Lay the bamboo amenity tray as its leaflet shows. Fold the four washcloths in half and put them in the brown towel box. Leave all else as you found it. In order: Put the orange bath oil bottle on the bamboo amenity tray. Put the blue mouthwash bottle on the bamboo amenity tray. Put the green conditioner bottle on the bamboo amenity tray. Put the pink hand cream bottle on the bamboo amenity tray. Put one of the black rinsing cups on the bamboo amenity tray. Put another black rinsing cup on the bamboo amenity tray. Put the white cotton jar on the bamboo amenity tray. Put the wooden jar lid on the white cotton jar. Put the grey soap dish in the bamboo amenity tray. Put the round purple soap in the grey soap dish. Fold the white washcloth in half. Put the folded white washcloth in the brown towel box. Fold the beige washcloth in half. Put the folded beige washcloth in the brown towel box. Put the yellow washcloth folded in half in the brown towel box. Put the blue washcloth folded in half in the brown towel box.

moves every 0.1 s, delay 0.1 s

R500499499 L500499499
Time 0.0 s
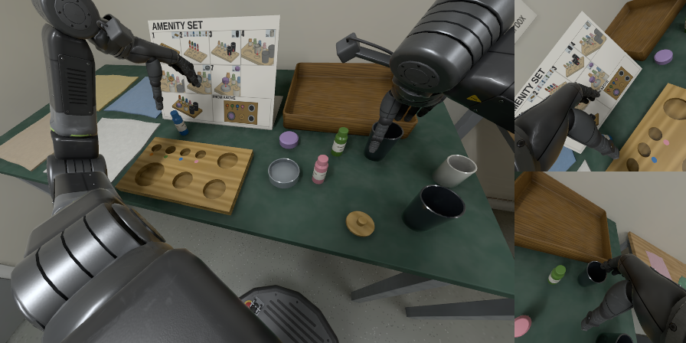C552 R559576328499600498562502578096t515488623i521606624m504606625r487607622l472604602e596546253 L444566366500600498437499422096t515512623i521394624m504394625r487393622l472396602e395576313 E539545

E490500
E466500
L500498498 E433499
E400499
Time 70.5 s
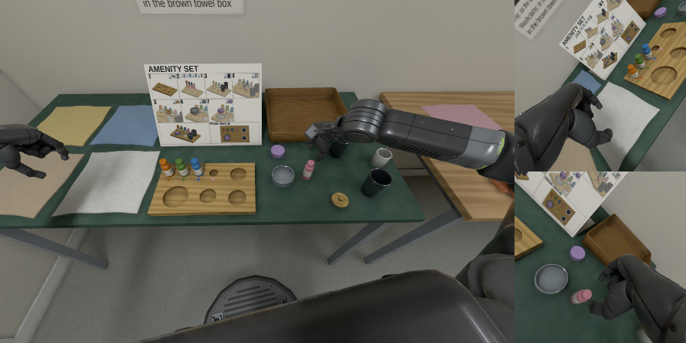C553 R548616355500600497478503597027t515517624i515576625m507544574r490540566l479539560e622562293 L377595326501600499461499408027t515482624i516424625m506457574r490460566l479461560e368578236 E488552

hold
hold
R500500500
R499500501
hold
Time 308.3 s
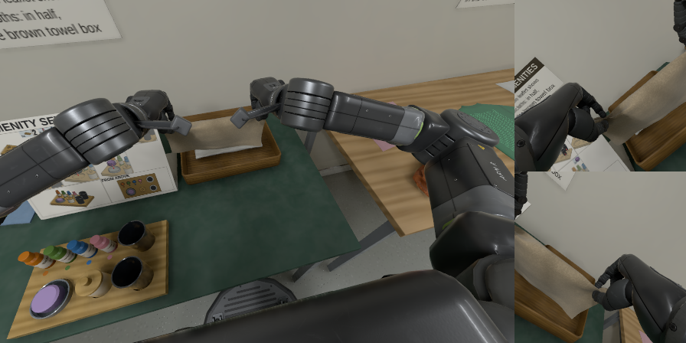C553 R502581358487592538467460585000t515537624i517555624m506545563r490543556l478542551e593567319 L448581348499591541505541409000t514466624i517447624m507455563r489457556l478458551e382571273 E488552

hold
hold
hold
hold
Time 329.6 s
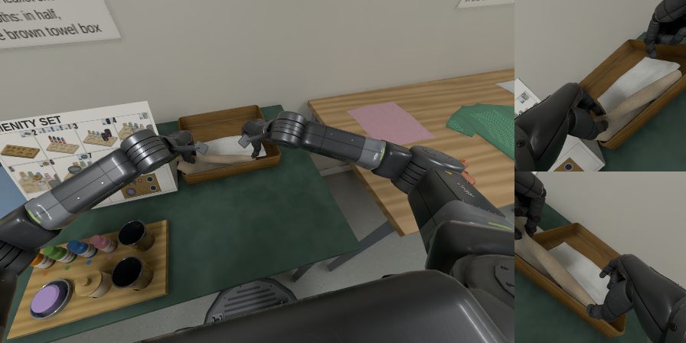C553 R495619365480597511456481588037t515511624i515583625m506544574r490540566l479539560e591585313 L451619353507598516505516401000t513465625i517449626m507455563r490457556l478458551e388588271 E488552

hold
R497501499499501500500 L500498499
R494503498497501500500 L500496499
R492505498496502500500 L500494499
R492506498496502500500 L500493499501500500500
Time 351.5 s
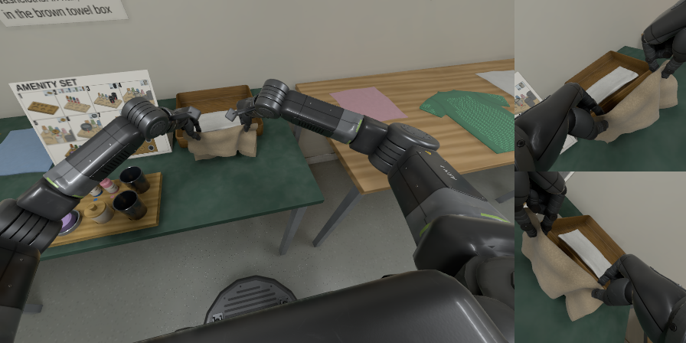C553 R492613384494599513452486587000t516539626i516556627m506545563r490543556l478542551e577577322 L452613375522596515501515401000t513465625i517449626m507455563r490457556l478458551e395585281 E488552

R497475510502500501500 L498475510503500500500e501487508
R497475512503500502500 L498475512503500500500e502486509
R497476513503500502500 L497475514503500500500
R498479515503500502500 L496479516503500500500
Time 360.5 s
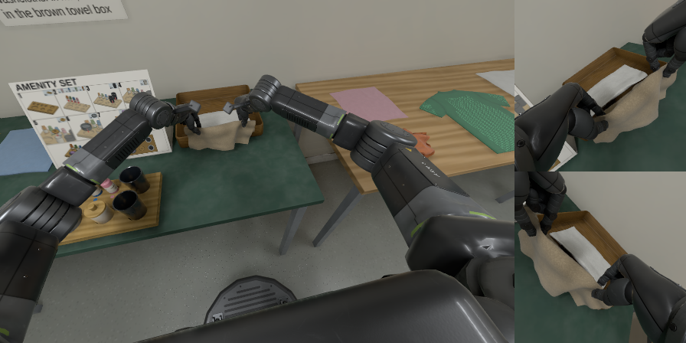C553 R489619395495599510452489587000t516539626i516556627m506545563r490543556l478542551e568577324 L449619387522597513501513401000t513465625i517449626m507455563r490457556l478458551e402584286 E488552

R502507491 L502508489
R501508491 L502509490
R502510492 L501509493
R501511495 L501510497
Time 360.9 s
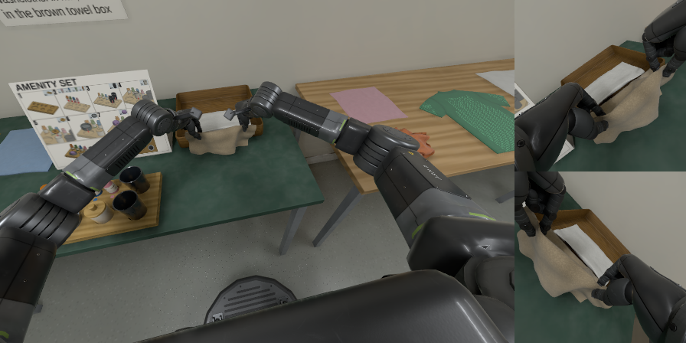C553 R490622392495599510452489587000t516539626i516556627m506545563r490543556l478542551e570579323 L450623384522597513501513401000t513465625i517449626m507455563r490457556l478458551e400587284 E488552

R500510499 L500510500e502500501
R499507505 L499508504
R498505509 L498506508
R497504511 L498504510
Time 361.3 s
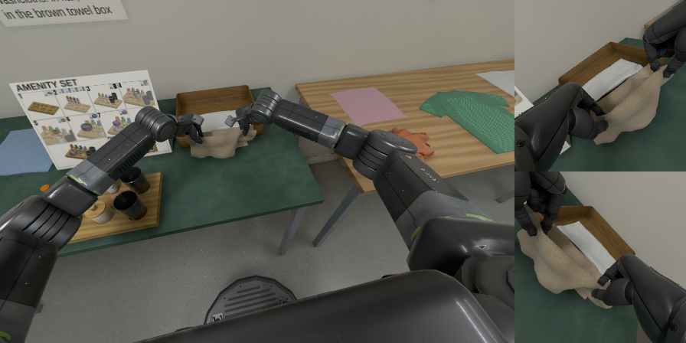C553 R490627392495599510452489587000t516539626i516556627m506545563r490543556l478542551e570582322 L450627384522597513501513401000t513465625i517449626m507455563r490457556l478458551e401588284 E488552

R497502512 L498502511
R498500512 L497500511
R498499511 L498500511
R498499509 L499499509
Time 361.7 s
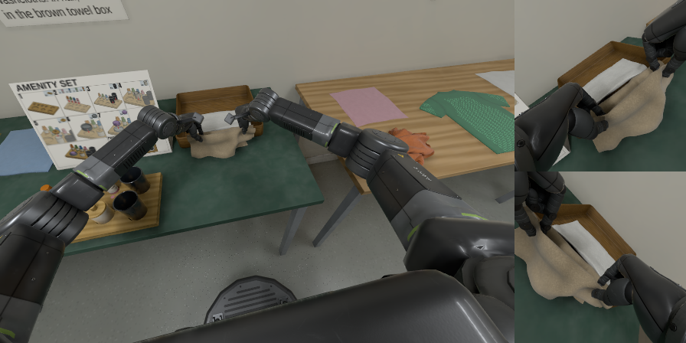C553 R489629398495599510452489587000t516539626i516556627m506545563r490543556l478542551e565581323 L449629389522597513501513401000t513465625i517449626m507455563r490457556l478458551e405587287 E488552

R497499508 L499499508
R498498506 L499499506
R499498504 L498499505
hold
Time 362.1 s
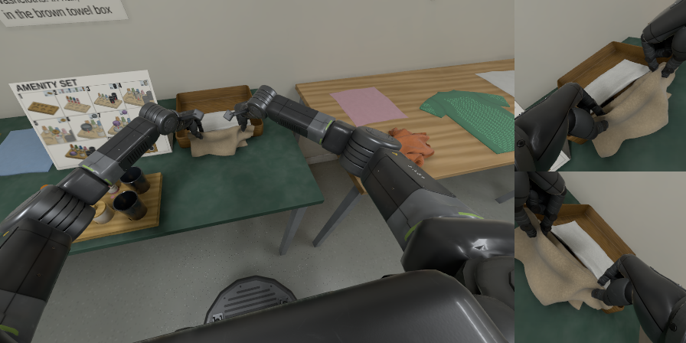C553 R488629401495599510452489587000t516539626i516556627m506545563r490543556l478542551e562581324 L448629392522597513501513401000t513465625i517449626m507455563r490457556l478458551e407586288 E488552

R499499500
hold
hold
hold
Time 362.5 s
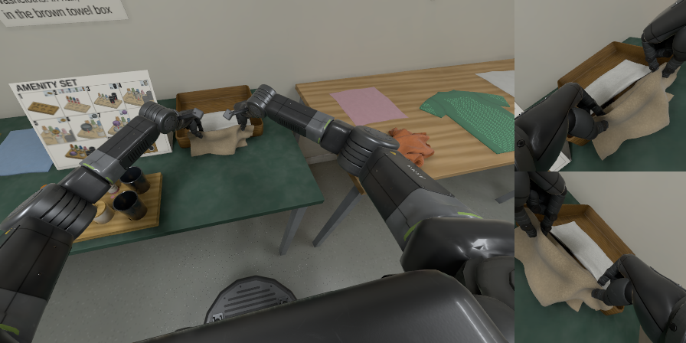C553 R488629402495599510452489587000t516539626i516556627m506545563r490543556l478542551e561580324 L448629393522597513501513401000t513465625i517449626m507455563r490457556l478458551e407586289 E488552

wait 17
R501498500t501517494i503483494m500500501r500499500 L500498501t503486496i502514495r500500501
R501497502500500501500t500501498i501499499m500499504r500500503l500500502 L500498502t502500499i500498500m500501504r500501502l500501501
R501497503t499480500i499519500m500499509r500496506l501498507 L500497503t502517500i499476501m500502508r500502506l501502506
R500497502t499472499i499526499m500499506r500498509l501498505 L499497503t502524500i499470500m500500507r500503507l501503506
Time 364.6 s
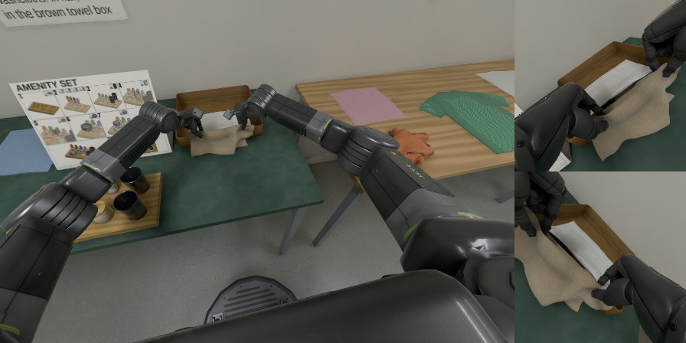C553 R488628403495599510452489587000t516538625i516557626m506544565r490543557l478541552e561580324 L448629394522597513501513401000t513466624i516447626m507456565r490458557l478459551e408585289 E488552

R500497502t499472498i499527498l500499503 L499496503t501523500i499471499m500499505r500501507l501502507
R500497502t500485498i500514498m500500502r500500504l500500502 Lt500512499i499486498m499499504
R500497502t500496499i500504499m500500504r500500502 L499496501m499500504r500500502l500500502
R500496501m500500504 L499496500r500500502
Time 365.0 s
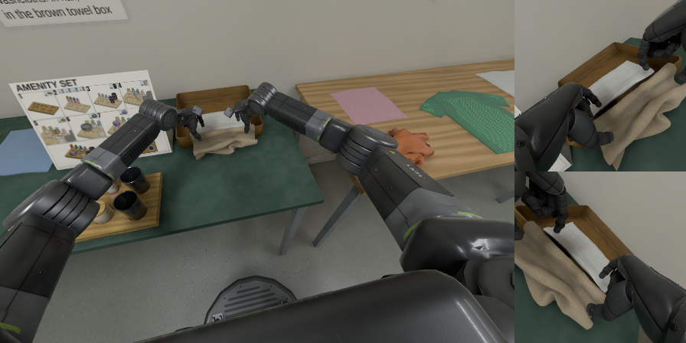C553 R488628404495599510452489587038t515511624i515583625m506544570r490540565l478540557e560580324 L448628395522597513501513401037t515489624i515417625m506456572r490460565l479462559e409585290 E488552

R500494500l500500502 L500493500r500500501
R500491499e501494502 L500491499
R501487498e503492503 L500486498
R501483497 L501484497499500501500
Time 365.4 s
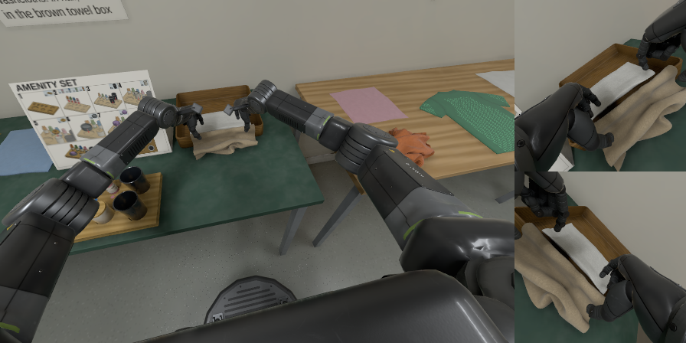C553 R488626404495599510452489587038t515511624i515583625m506544574r490540566l478540559e560578325 L447626395522597513501513401038t515490624i515417625m506456574r490460566l479461559e408584290 E488552

R502481496l501499500 L501482497
R502480497499500499500 L501482497498500500500
R502482496498500499500 L501483497497500500500
R500485495497499499500 L502485496
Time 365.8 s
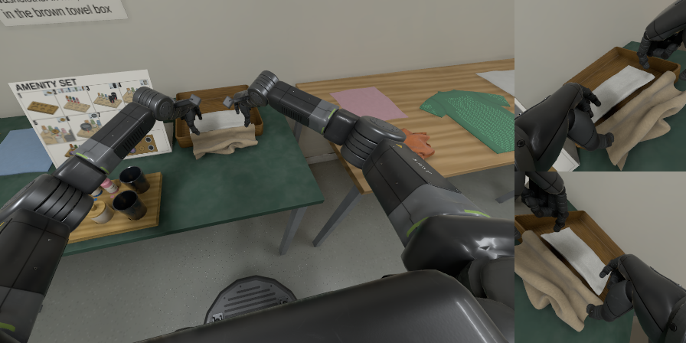C553 R488619403495599510452489587037t515511624i515583625m506544574r490540566l479539560e562575326 L447620395521597512501512401038t515490624i515417625m506456574r490460566l479461559e407581291 E488552

R500488495 L502488496
R500491496 L501491496499500500500
hold
R500497499
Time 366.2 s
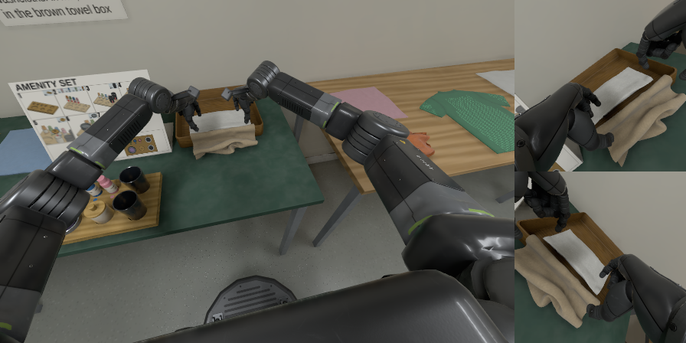C553 R488614402496600507451492587037t515511624i515583625m506544574r490540566l479539560e562573326 L448615393521597509501509400038t515490624i515417625m506456574r490460566l479461559e407579292 E488552

L501499499
hold
hold
R497500496499501501500t500505500i500494500 L499499495500500499500t500494501i500506501
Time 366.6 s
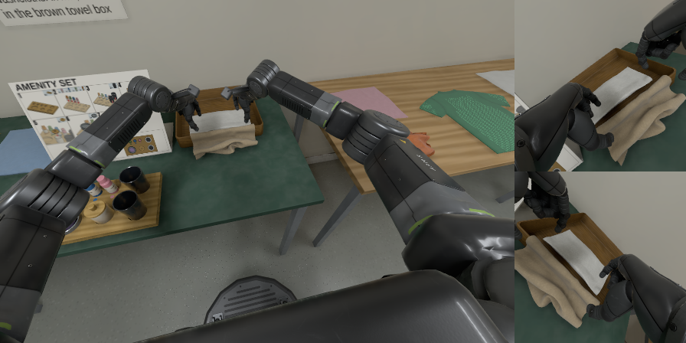C553 R488614402496600507451492587037t515511624i515583625m506544574r490540566l479539560e562572326 L448615393521597509501509400038t515490624i515417625m506456574r490460566l479461559e407579292 E488552

R494501492497501502500t500511500i500488500 L497500492499500499500t500488501i500512501
R491501489496501503500t500512500i500488500 L496502488497499498500t500488500i500512500
R490500487495501503500t500510500i500489500 L495502486496499498500t500490500i500512500
R489502485493502504500t500509500i500490500 L495503485496499498500t500490500i501514500e491500494
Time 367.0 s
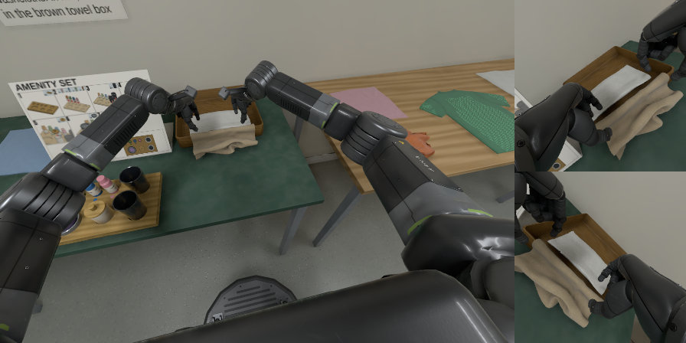C553 R486615399493600503453494588022t515521624i515572625m506544574r490540566l479539560e562573326 L447616390523597506502506400022t515479625i515428626m506456574r490460566l479461559e405579290 E488552

R487503483493502505500t500509500i500490500 L496504484496499498500t500491500i501512500e490500493
R486505482492502505500t500510500i500490500 L495506483495499498500t500489500i500507500
R485507481492502505500t500508500i500496500 L495509481495499498500t500496500i500504500
R485511481492502505500t500503500i500496500 L495511481495499497500t500496500i500502500
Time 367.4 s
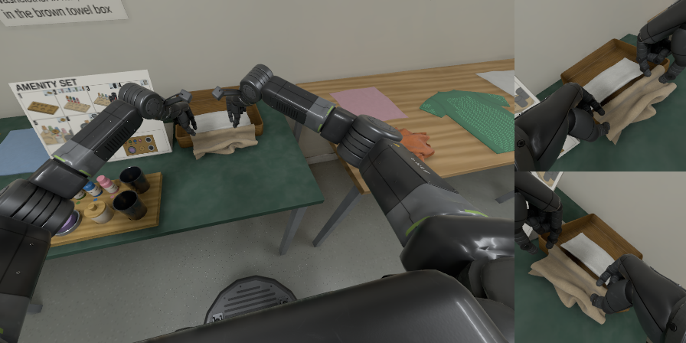C553 R480617392486599493455500589005t515532624i516560625m506544574r490540566l479539560e560575326 L445618384526597501503500400005t515468625i516440626m506456574r490460566l479461559e401580287 E488552

R486514481493501505500i500499500 L496514481495499497500t500498499i501505499
R490516482494501504500t500504499i501494499m500500499r500500499l500500499 L497516483t500497500i500501500
R493519483495501504500t500502500i500499500m500500501r500500499l500501500 L499518485498500499500
R498521487497501502500t500503499i500497499m500500499e502510496 L500521488t500499500
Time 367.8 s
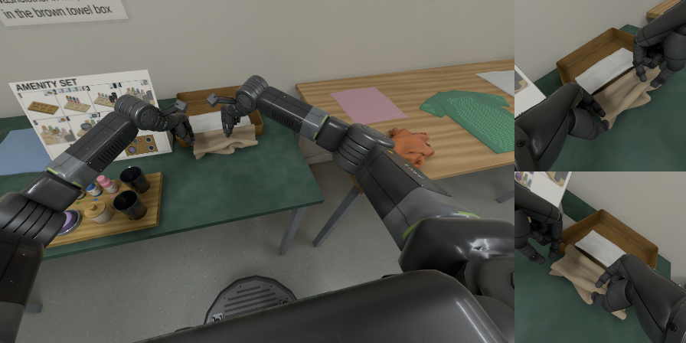C553 R474623385480597484457506590000t515535624i516556625m506544574r490540566l479539559e559579325 L444624376529596496504495400000t515465624i516443626m506456574r490460566l479461559e397583283 E488552

R501522492t500508498i501493498m500500498r500500498l500501499 L502523492
R502521494t500500501i500502501m500500501r500500501l500500501 L502522494
R501521495m500500501r500500501 L501519496
R501519496t500496501l500499501 L501518497
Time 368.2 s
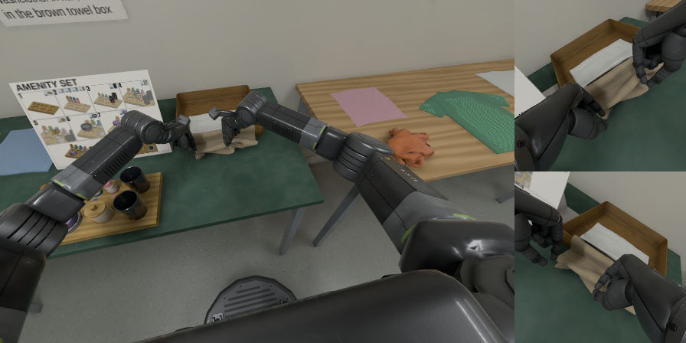C553 R474632381479596482457507590000t515539624i516555625m506543574r490540565l479540559e559584323 L444633374529596495504494400000t515464624i516442626m506456574r490460566l479461559e396588280 E488552

R501518498 L501516499
R500516500 L500514501
R500516502 L500513503
R500514504 L499511504
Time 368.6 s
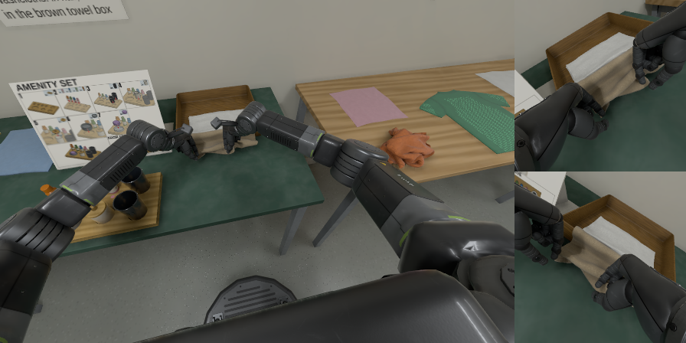C553 R474640381479596482457507590000t515536624i516558626m506544574r490540566l478539560e559587321 L444640374529595495504494400000t515464624i516442626m506456574r490460566l479461559e398591279 E488552

R500511505 L499509505
R499506506 L499506505
R499503506 L500503506
R499500506 L500501506
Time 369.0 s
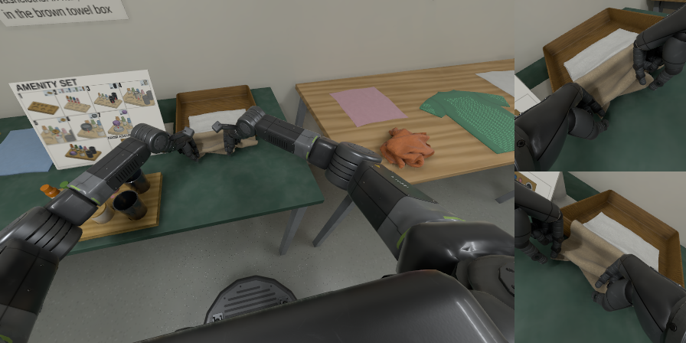C553 R473644384479596482457507590000t515536624i516558626m506544574r490540566l478539560e556589321 L443644376529596495504494400000t515464624i516442626m506456574r490460566l479461559e400592280 E488552

R499500505 L499499506
hold
R501499501
hold
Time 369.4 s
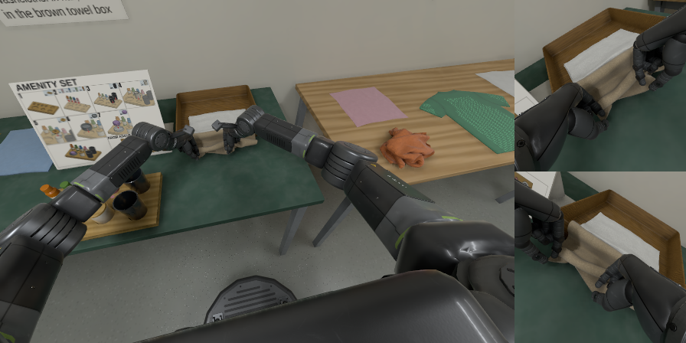C553 R473645385479596482457507590000t515536624i516558626m506544574r490540566l478539560e553588321 L443645378529595495504494400000t515464624i516442626m506456574r490460566l479461559e402592282 E488552

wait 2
R500499499 L501500499
R500500499 L501501499
R500501498 L501501499
R500502498 L501501499
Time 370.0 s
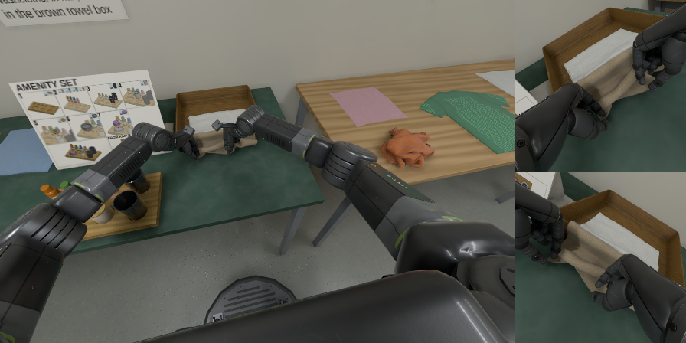C553 R473645386479596482457507590000t515536624i516558626m506544574r490540566l478539560e553588321 L443645378529596495504494400000t515464624i516442626m506456574r490460566l479461559e402592282 E488552

L502501499
R500501499 L502501499
R500501499 L501501499
R499502498 L501501499
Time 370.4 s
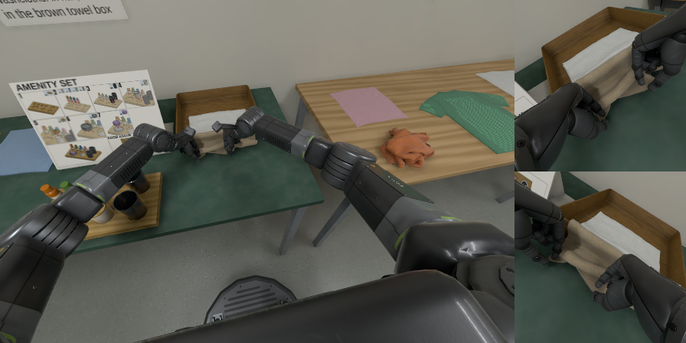C553 R473646386479596482457507590000t515536624i516558626m506544574r490540566l478539560e553589321 L443646378529596495504494400000t515464624i516442626m506456574r490460566l479461559e402592282 E488552

R499501498 L501502499
R500501498
R500501499 L501501499
hold
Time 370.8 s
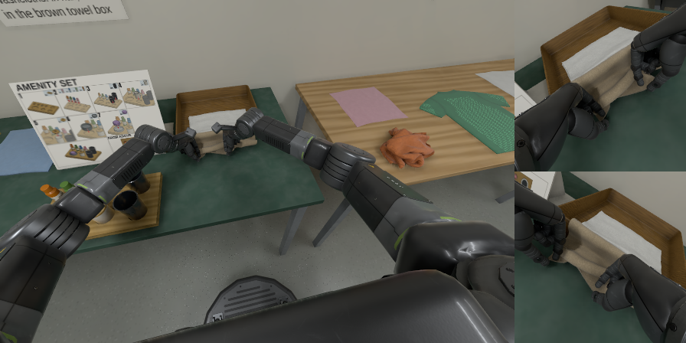C553 R472647385479596482457507590000t515536624i516558626m506544574r490540566l478539560e552589320 L444647378529596495504494400000t515464624i516442626m506456574r490460566l479461559e403593282 E488552

Li500500499
hold
Ri499501500
Li500499500
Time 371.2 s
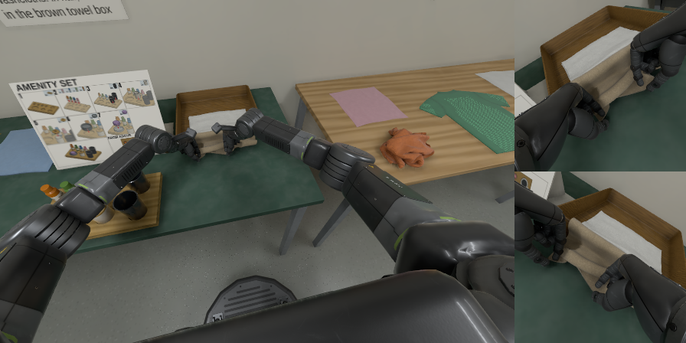C553 R472647386479596482457507590000t515536624i516557625m506544574r490540566l478539560e552589320 L444647378529596495504494400000t515464624i516442625m506456575r490460566l479461559e403593282 E488552

R501500498
L501500499
R501501498
L501501499
hold
R500501499
R500502499 L501501499
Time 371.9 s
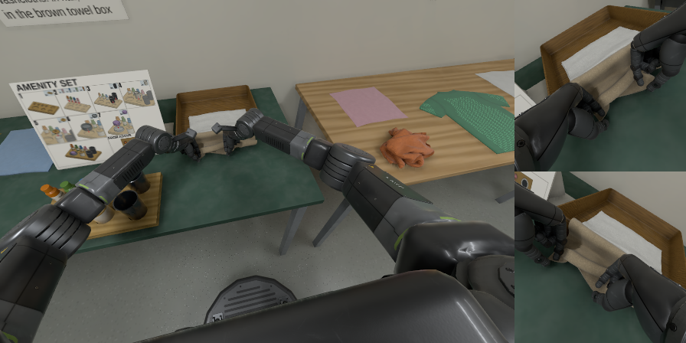C553 R472647385479596483457507590000t515536624i516558626m506544574r490540566l478539560e552589321 L444647378529596496504494400000t515464624i516442625m506456575r490460566l479461559e403593282 E488552

Li499499501
R501501498 L501501498
R501501496 L502501496i499498501
R502501494 L502502494
R502502492 L502502492
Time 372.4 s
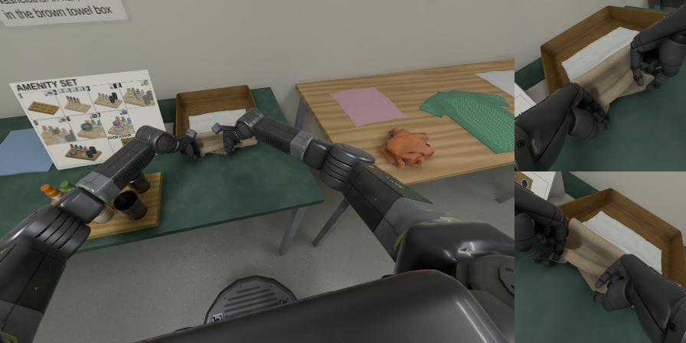C553 R472647385479596483457507590000t515536624i516558626m506544574r490540566l478539560e552590321 L444647378529596496504494400000t515464624i516442626m506456575r490460566l479461559e403593282 E488552

R503502490 L503502490
R504502488i500498499 L503502488
R505502486i501496498 L504502486i501505499
R506502484499500500500i501494498 L503502485
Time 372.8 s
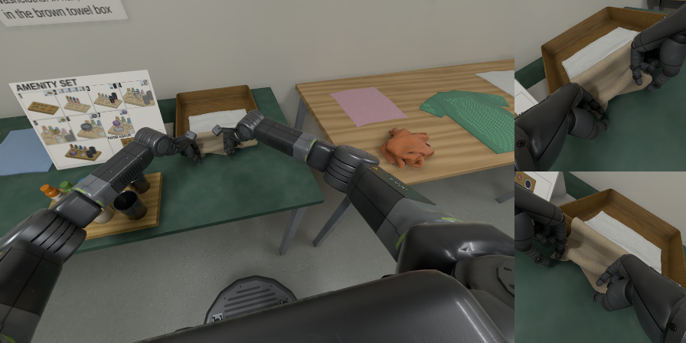C553 R473647383478596483458506590003t515536624i515563627m506544574r490540566l478539560e556591320 L444647376529596496504495400003t515464624i515436627m506456575r490460566l479461559e401594279 E488552

R506502484i501494498 L503502484i501508498
R506501485i500495499 L503502484i501508498
R506501485i500495499 L504501484i501508497
R506501485i500495499 L504501485i501507498
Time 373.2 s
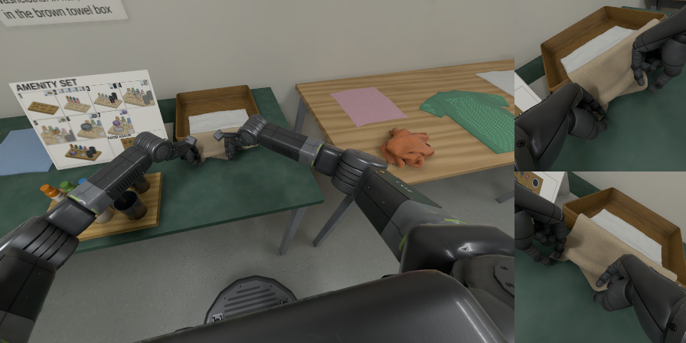C553 R475647377478596483458506590001t515536624i516560625m506544574r490540566l478539560e560593318 L445647370529596496504495400001t515464624i515440626m506456575r490460566l479461559e398595276 E488552

R505501485 L503500485
R505501485 L503500485
R505501484 L503500485
R506501485i500496500 L503500486i500501500
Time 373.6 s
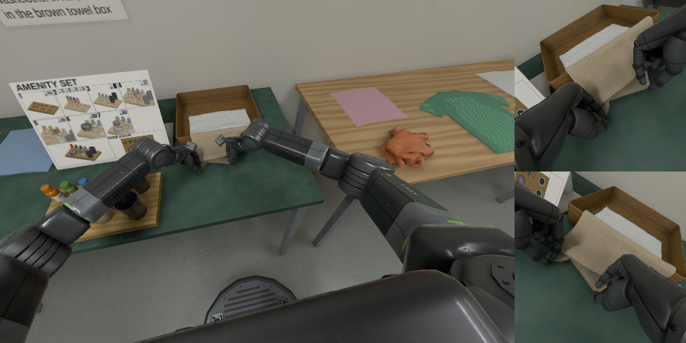C553 R476647372478596483458507590000t515535624i516558625m506544574r490540566l478539560e565594317 L446647365529596496504494400000t515464624i516445625m506456575r490460566l479461559e395596272 E488552

R506501485i500497500 L503500486i499500500
R505501485 L504500487
R505502486 L503501487
R505502486 L503501487i500501499
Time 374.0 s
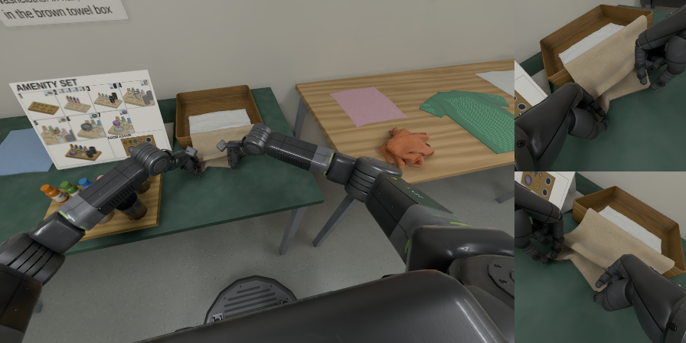C553 R478647367478596483458506590001t515536624i516559626m506544574r490540566l478539560e569596315 L447647360529596496504494400000t515464624i516443625m506456575r490460566l479461559e393597269 E488552

R505502487 L503501488
R505502488i501495498 L503501489i500502499
R504501490 L502501490
R504501491 L502501491
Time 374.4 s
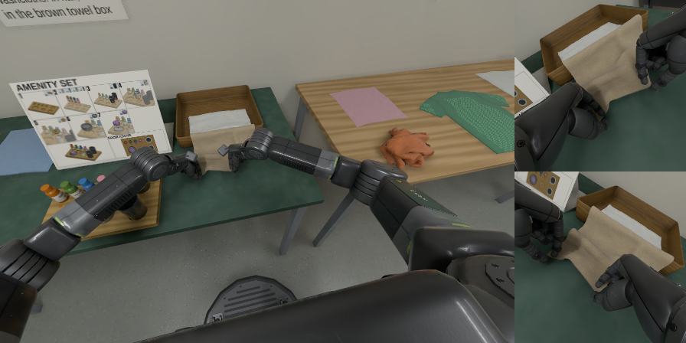C553 R479647363478596483458506590000t515536624i516558626m506544574r490540566l478539560e572597314 L448647356529596496504494400000t515464624i516442625m506456575r490460566l479461559e392598267 E488552

R503501492i500497499 L502501492i500502500
R503501493 L502501493
R502501494i500499499 L502501494
Li501505499
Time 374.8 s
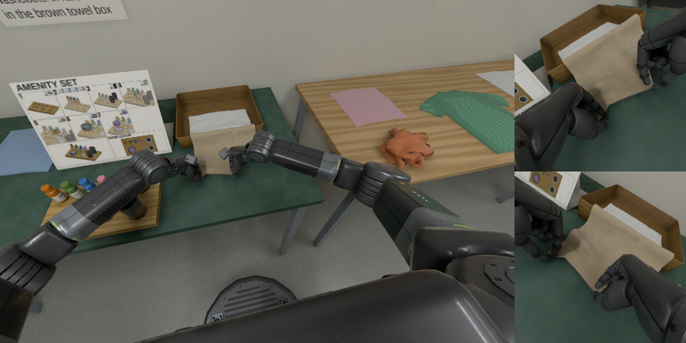C553 R480647360478596483457507590000t515536624i516556625m506544574r490540566l478539560e573597313 L449647354529596496504495400001t515464624i515439626m506456575r490460566l479461559e391598265 E488552

R501501497i500499500
Li501506498
hold
Li500506498
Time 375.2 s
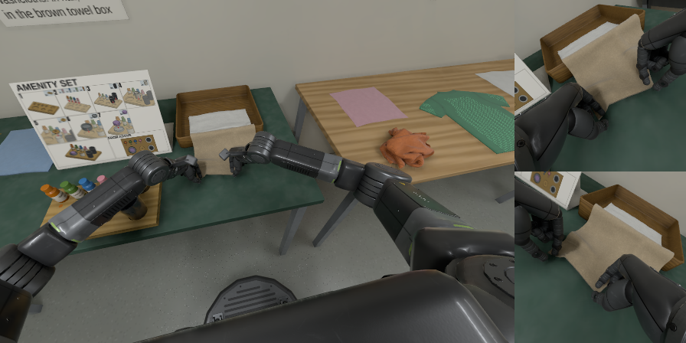C553 R480647359478596483458507590000t515536624i516557625m506544574r490540566l478539560e574598313 L449647353529596496504494400000t515464624i516441626m506456575r490460566l479461559e390598265 E488552

hold
hold
R501498498i500499500
R502493498 Li500502499
R503487499500499499500
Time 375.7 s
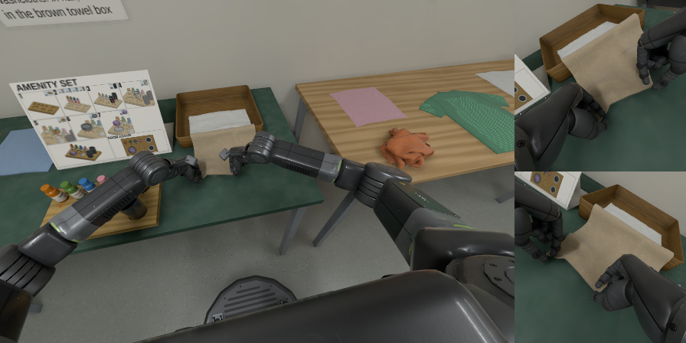C553 R481647359478596483458507590000t515536624i516558626m506544574r490540566l478539560e574597313 L449647353529596496504494400000t515464624i516443625m506456575r490460566l479461559e391598265 E488552

R505481500 Li500502500
R508478501501500498500i500501500 Li500501500
R511477502501500497500
R515478501502500495500
